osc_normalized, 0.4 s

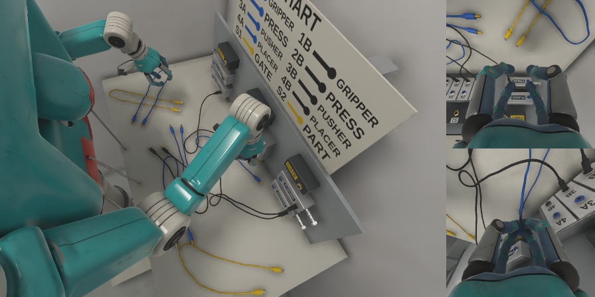R 471 -113 166, 16 -6 -99, 99 -4 16, 6, tips 0 -7 121, 8 0 122, 0 13 124, -13 0 124. L 333 280 162, 43 -1 -90, -64 70 -31, 31, tips 0 22 123, 22 0 123, 0 -22 123, -22 0 123. Base. Camera 237 -331 764, 26 40 -88, 91 -40 9

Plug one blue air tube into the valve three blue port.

[-0.107, 0.271, 0.293, -0.015, -0.077, 0.536, 1.00, 0.000, 0.000, 0.000, 0.000, 0.000, 0.000, 0.000, 0.000, 0.000, 0.000, 0.000, 0.000, 0.000, 0.000, 0.000, 0.000, 0.000, 0.000, 0.50, 0.000, 0.000, 0.000, 0.000, 0.000, 0.000, 0.000, 0.000, 0.000, 0.000, 0.000, 0.000, 0.000, 0.000, 0.000]
